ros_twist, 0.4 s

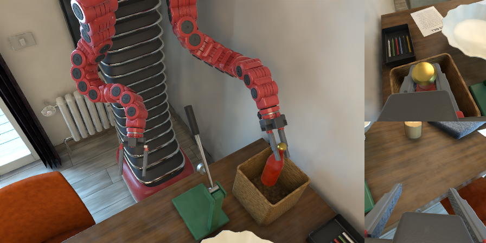R 487 -268 947, 67 -47 -57, -57 -82 0, 80. L 778 188 1086, 76 -14 -63, -18 -98 0, 25. Camera 1106 -394 1927, -57 33 -75, 50 86 -1

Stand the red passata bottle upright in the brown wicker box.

right_twist: {linear: {x: 0.000, y: 0.000, z: 0.000}, angular: {x: 0.00, y: 0.00, z: 0.00}}
right_gripper: {position: 0.080}
left_twist: {linear: {x: 0.017, y: -0.002, z: -0.183}, angular: {x: 0.00, y: 0.02, z: 0.01}}
left_gripper: {position: 0.000}
